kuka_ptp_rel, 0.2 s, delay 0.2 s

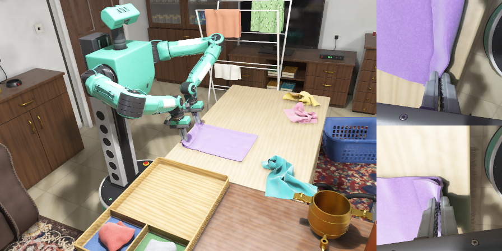R joints 96 28 -118 124 -113 67 8, 458 -83 815, 20 1 -98, -98 -7 -20, 6. L joints 97 29 -120 127 66 -69 17, 444 102 816, 21 2 -98, -98 -7 -21, 4. Torso joints 586. Base. Camera 1141 -1219 1668, -43 75 -51, 88 46 -7

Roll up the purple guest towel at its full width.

R: PTP_REL {A1 -0.89, A2 -0.62, A3 1.75, A4 -5.91, A5 10.32, A6 2.02, A7 -8.46}
R: GRIP(7.1)
L: PTP_REL {A1 -0.68, A2 0.39, A3 1.89, A4 -5.42, A5 10.51, A6 -1.08, A7 -9.29}
L: GRIP(0.0)
